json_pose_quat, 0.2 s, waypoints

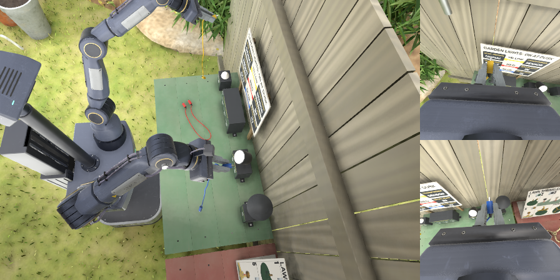R 569 -208 583, 76 -2 -65, -2 -100 1, 14. L 581 395 588, 80 12 -58, 15 -99 0, 14. Base. Camera 471 -425 1315, 8 38 -92, 100 -9 5
{"right": {"position": [0.569, -0.208, 0.583], "rotation": [0.008, 0.907, -0.010, 0.420], "gripper": 0.014}, "left": {"position": [0.581, 0.395, 0.588], "rotation": [0.035, -0.887, -0.065, -0.455], "gripper": 0.014}, "base": [0.000, 0.000, 0.000]}

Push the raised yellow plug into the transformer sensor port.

{"right": {"position": [0.573, -0.204, 0.582], "rotation": [0.003, 0.906, -0.005, 0.423], "gripper": 0.000}, "left": {"position": [0.584, 0.409, 0.585], "rotation": [0.032, -0.886, -0.062, -0.459], "gripper": 0.000}, "base": [0.000, -0.001, 0.000]}
